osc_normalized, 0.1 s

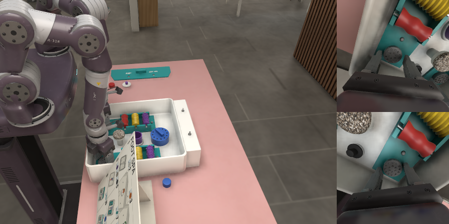R 226 -159 827, 0 0 -100, 71 -70 0, 59. L 221 41 834, 0 0 -100, 34 -94 0, 59. Base. Camera 380 -839 1637, 10 75 -66, 99 -13 0

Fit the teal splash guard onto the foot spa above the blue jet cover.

[0.001, 0.003, 0.040, 0.001, 0.000, -0.014, -0.25, 0.011, 0.004, 0.082, 0.000, 0.000, 0.000, -0.26, 0.000, 0.000, 0.000]
